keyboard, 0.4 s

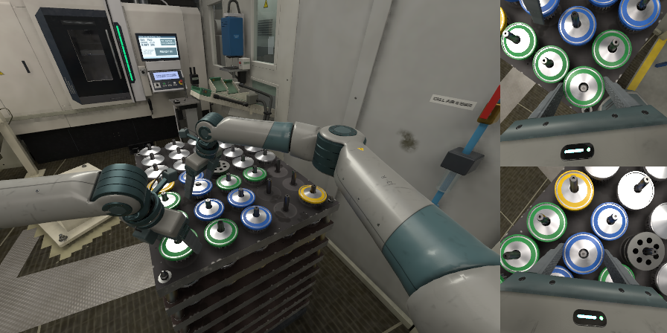R -187 459 594, -30 94 16, 48 0 88, 96. L -185 458 354, 11 94 33, 95 0 -31, 97. Base. Camera 559, 0 53 85, 100 0 0

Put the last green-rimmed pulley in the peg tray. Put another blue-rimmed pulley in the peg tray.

R> f9 x10 L> f10 s1 x10
